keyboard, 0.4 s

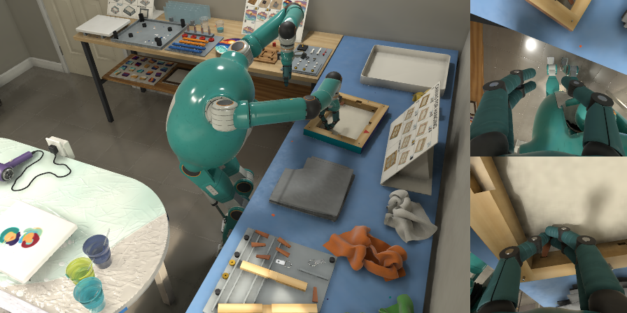R 361 1201 1524, -4 99 -11, 75 -5 -66, 0, tips 0 -7 144, 12 3 144, -12 10 147. L 168 975 1584, 1 100 1, -14 1 -99, 40, tips 0 29 146, 12 -28 147, -12 -28 147. Base. Camera 2027, -4 67 74, 100 7 0

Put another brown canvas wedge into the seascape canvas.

R> a3 s3 i1 l1
